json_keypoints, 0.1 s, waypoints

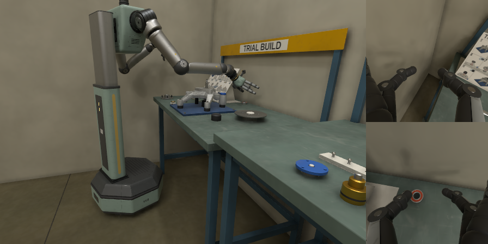R 717 -561 888, 74 -19 -65, -17 -98 9, 56, tips 0 -38 144, 23 103 129, 0 36 146, -23 99 133. L 612 190 1121, 85 6 -53, 7 -100 1, 39, tips 0 29 145, 23 -103 129, 0 -28 147, -23 -102 129. Base. Camera -649 -1424 1088, 63 73 -28, 76 -65 1
{"right": {"points": [628.5, -538.0, 965.9, 723.7, -523.7, 884.6, 710.4, -598.6, 891.9], "thumb": [0.0, -37.9, 144.3], "index": [23.0, 102.7, 128.9], "middle": [0.0, 36.3, 146.3], "ring": [-23.0, 98.6, 132.7]}, "left": {"points": [510.7, 182.7, 1184.0, 614.5, 160.2, 1120.8, 610.0, 219.3, 1120.3], "thumb": [0.0, 29.4, 144.6], "index": [23.0, -102.7, 128.9], "middle": [0.0, -27.6, 146.5], "ring": [-23.0, -102.4, 129.1]}, "base": [0.0, 0.0, 0.000]}

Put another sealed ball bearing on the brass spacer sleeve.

{"right": {"points": [648.8, -518.3, 953.0, 742.5, -512.6, 869.1, 719.4, -585.3, 873.1], "thumb": [0.0, -38.1, 144.3], "index": [23.0, 102.3, 128.8], "middle": [0.0, 36.5, 146.3], "ring": [-23.0, 102.3, 129.1]}, "left": {"points": [510.3, 183.5, 1184.5, 613.8, 161.3, 1121.1, 609.6, 219.4, 1120.5], "thumb": [0.0, 29.1, 144.5], "index": [23.0, -102.4, 129.6], "middle": [0.0, -26.8, 146.4], "ring": [-23.0, -102.3, 129.2]}, "base": [0.3, -0.3, -0.001]}
